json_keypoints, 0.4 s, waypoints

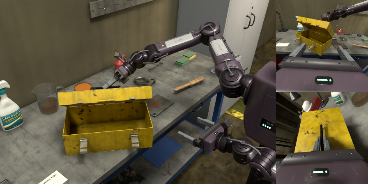R 364 -711 247, 87 -22 -45, -48 -59 -65, 9. L 329 -258 247, -5 -99 -14, -100 5 0, 110. Camera 1019 106 904, -61 -57 -55, -68 73 0
{"right": {"points": [260.1, -684.6, 300.9, 371.3, -702.0, 256.8, 357.1, -719.5, 237.7]}, "left": {"points": [335.6, -139.7, 263.6, 264.4, -255.0, 247.1, 394.2, -261.9, 247.5]}}

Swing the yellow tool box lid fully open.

{"right": {"points": [226.4, -723.7, 290.0, 342.5, -736.9, 260.7, 335.4, -745.6, 243.8]}, "left": {"points": [335.1, -139.7, 263.7, 263.9, -254.9, 247.2, 393.7, -261.8, 247.6]}}
